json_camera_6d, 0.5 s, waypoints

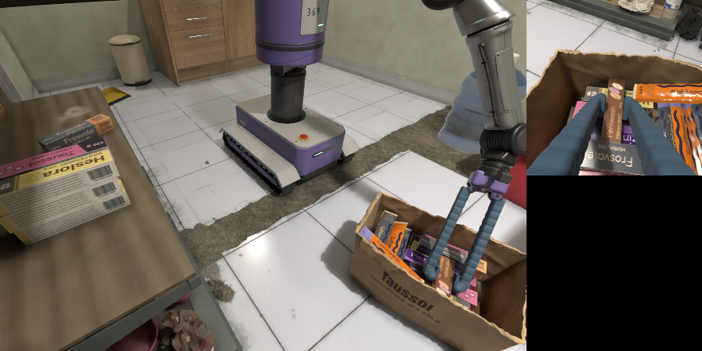R 510 285 721, -36 93 7, -82 -35 45, 36. Camera 825, -1 -78 -63
{"arm": {"position": [0.510, 0.285, 0.721], "rotation": [-0.445, -0.099, -0.890, -0.822, -0.350, 0.450], "gripper": 0.036}}

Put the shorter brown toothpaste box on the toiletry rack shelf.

{"arm": {"position": [0.485, 0.161, 0.635], "rotation": [-0.444, -0.098, -0.891, -0.823, -0.348, 0.449], "gripper": 0.031}}
